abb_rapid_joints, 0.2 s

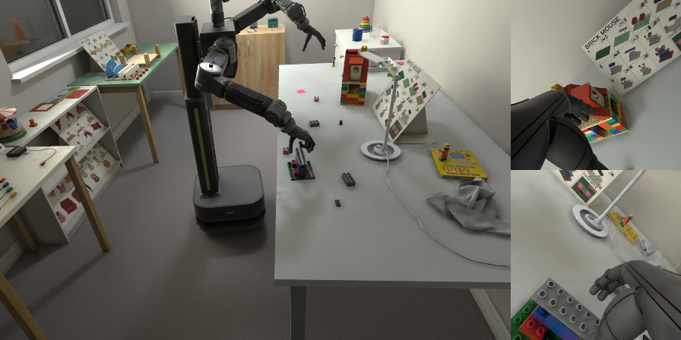R joints 91 107 -111 82 115 -38 -37, 339 -653 840, 0 0 -100, 100 -5 0, 56, tips 13 0 105, 20 69 105, 5 70 105, -8 33 55, -18 33 50. L joints 116 11 -98 95 79 -81 86, 516 -58 1071, 0 0 -100, -100 0 0, 81, tips 13 10 103, 18 -89 104, 3 -90 105, -11 -90 102, -24 -88 86. Torso joints 667. Base. Camera 104 -1810 1527, 4 84 -55, 99 -8 -6
T_ROB_R: MoveAbsJ [91.3,107.3,-111.0,81.7,115.0,-37.6,-36.7], vmax, fine, tool0;
T_ROB_R: g_MoveTo 56.4;
T_ROB_R: Set_thumb [12.7,0.3,104.7];
T_ROB_R: Set_index [19.8,68.7,105.4];
T_ROB_R: Set_middle [5.3,70.0,105.3];
T_ROB_R: Set_ring [-8.1,33.4,55.1];
T_ROB_R: Set_little [-17.5,33.2,50.0];
T_ROB_L: MoveAbsJ [116.4,11.0,-98.1,95.1,78.6,-81.0,85.8], vmax, fine, tool0;
T_ROB_L: g_MoveTo 80.6;
T_ROB_L: Set_thumb [12.6,10.3,103.3];
T_ROB_L: Set_index [17.7,-89.0,104.3];
T_ROB_L: Set_middle [3.3,-89.5,105.2];
T_ROB_L: Set_ring [-10.5,-90.1,102.1];
T_ROB_L: Set_little [-23.7,-87.9,85.7];
Set_torso [666.6];
Set_base [0.0,0.0,0.0];

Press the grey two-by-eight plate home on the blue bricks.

T_ROB_R: MoveAbsJ [91.5,107.0,-111.8,81.3,115.6,-37.1,-37.3], vmax, fine, tool0;
T_ROB_R: g_MoveTo 48.3;
T_ROB_R: Set_thumb [12.7,3.1,104.6];
T_ROB_R: Set_index [19.8,63.6,105.4];
T_ROB_R: Set_middle [5.3,65.0,105.3];
T_ROB_R: Set_ring [-8.4,33.6,54.8];
T_ROB_R: Set_little [-17.3,33.3,50.1];
Set_base [0.0,0.2,0.0];
